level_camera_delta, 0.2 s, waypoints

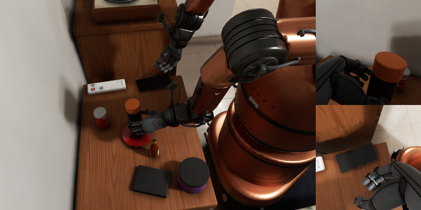R 8 612 667, -68 65 -32, 46 73 51, 23, tips 12 21 104, 17 57 105, 3 57 105, -11 58 102. L -64 661 468, -58 57 57, 70 0 71, 48, tips 13 -9 105, 18 -70 105, 3 -68 105, -11 -63 102. Camera 785, 0 78 62, 100 0 0

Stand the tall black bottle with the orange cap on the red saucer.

R500500500500500500501t500500500i500500500m500500500r500500500 L500500500500500500513t499507500i500495500m500493500r500488500
